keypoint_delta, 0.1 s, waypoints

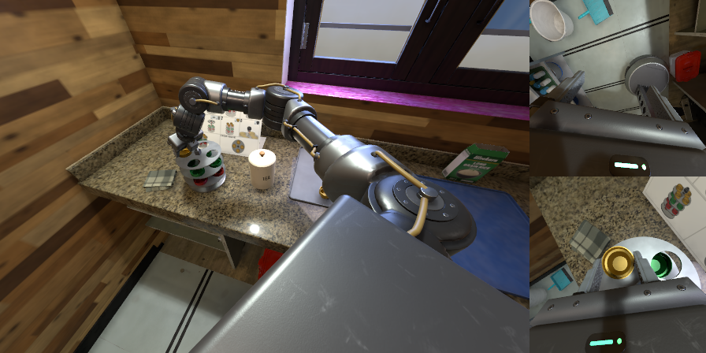R -319 436 552, -47 81 34, 60 0 80, 54. L -531 358 -183, 0 100 0, 73 0 68, 110. Base. Head -43 47. Camera 600, 0 73 68, 100 0 0

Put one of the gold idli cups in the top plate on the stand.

R499500500494501492506501508 L499500499 B500500500 E505501
